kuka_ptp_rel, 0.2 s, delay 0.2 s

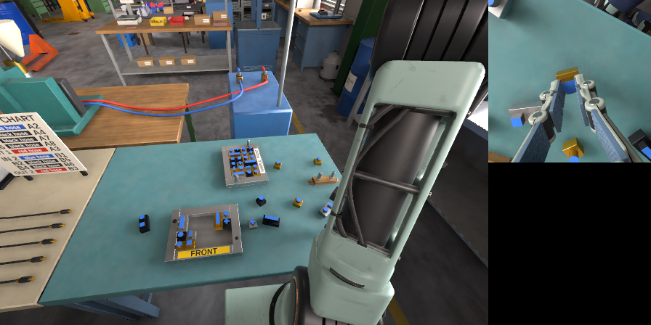R joints 16 24 -24 137 25 24 77, 282 -202 68, 0 1 -100, -66 75 1, 17. Torso joints 415. Base. Camera 1 128 702, 69 -6 -72, -8 -100 0

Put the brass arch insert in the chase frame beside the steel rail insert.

PTP_REL {A1 -0.05, A2 -0.21, A3 -0.04, A4 0.22, A5 -0.07, A6 -0.12, A7 0.03}
GRIP(7.6)
